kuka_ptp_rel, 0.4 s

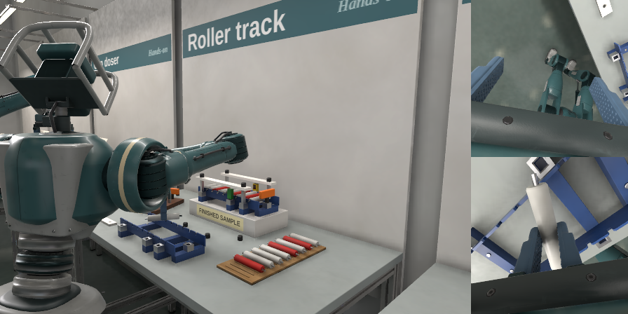R joints 99 27 -103 107 -84 80 -43, 408 -66 98, 0 0 -100, -85 -53 0, 21. L joints 147 68 -115 103 117 -112 53, 362 361 338, 0 -1 -100, 29 -96 0, 110. Torso joints 402. Base. Camera -658 -664 468, 95 29 -13, 29 -96 1

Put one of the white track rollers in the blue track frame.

R: PTP_REL {A1 -2.80, A2 -17.64, A3 2.97, A4 -21.92, A5 1.46, A6 2.35, A7 -20.47}
R: GRIP(0.0)
